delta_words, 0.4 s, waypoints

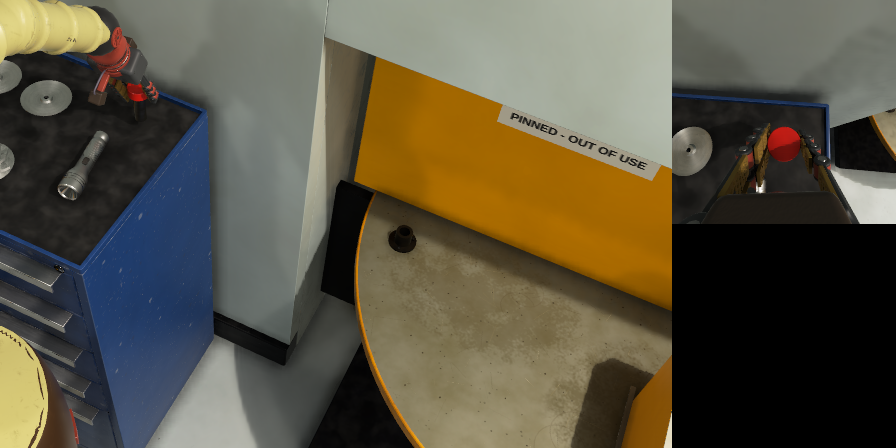R -269 1249 1248, 13 90 41, 95 0 -30, 42. Camera 2304, 8 79 60, 100 -10 0

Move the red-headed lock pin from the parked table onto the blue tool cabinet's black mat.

R left 1 down 4 away 1 tipaway 0 close 13
